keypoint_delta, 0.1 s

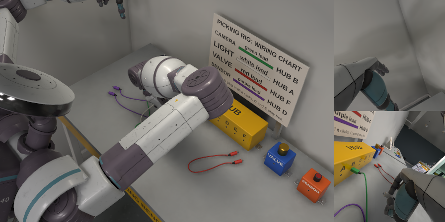R 20 1152 953, 14 98 -13, 61 -19 -77, 0, tips 24 42 133, 27 70 135, 9 55 79. L -243 933 1465, 1 100 1, 66 0 -75, 119, tips 22 14 152, 30 -130 154, 6 -130 154. Base. Camera 1209, 0 74 67, 100 0 0

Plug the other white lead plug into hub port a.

R504500503t501508497i501494496m500500500 L500500500i500500500m500500500 B500500500
